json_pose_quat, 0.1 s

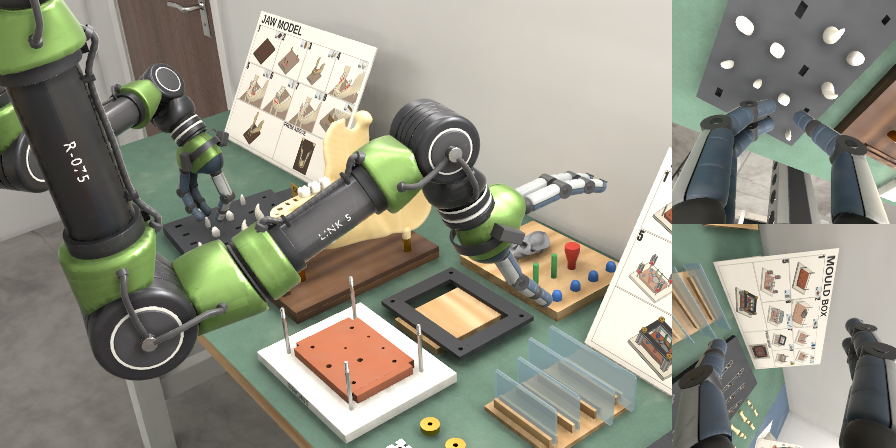R 586 -334 261, 86 -18 -48, 49 -1 87, 126, tips 0 -75 146, 12 74 147, -12 74 147. L 448 372 72, 0 0 -100, 40 -92 0, 19, tips 0 19 146, 12 -17 146, -12 -18 146. Base. Camera -93 -938 809, 45 74 -49, 82 -57 -10
{"right": {"position": [0.586, -0.334, 0.261], "rotation": [0.409, 0.641, 0.574, 0.303], "gripper": 0.126, "thumb": [0.000, -0.075, 0.146], "index": [0.012, 0.074, 0.147], "middle": [-0.012, 0.074, 0.147]}, "left": {"position": [0.448, 0.372, 0.072], "rotation": [0.000, -0.979, -0.206, 0.000], "gripper": 0.019, "thumb": [0.000, 0.019, 0.146], "index": [0.012, -0.017, 0.146], "middle": [-0.012, -0.018, 0.146]}, "base": [0.000, 0.000, 0.000]}

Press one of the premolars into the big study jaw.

{"left": {"position": [0.448, 0.372, 0.065], "rotation": [0.000, -0.980, -0.201, 0.001], "middle": [-0.012, -0.017, 0.146]}}
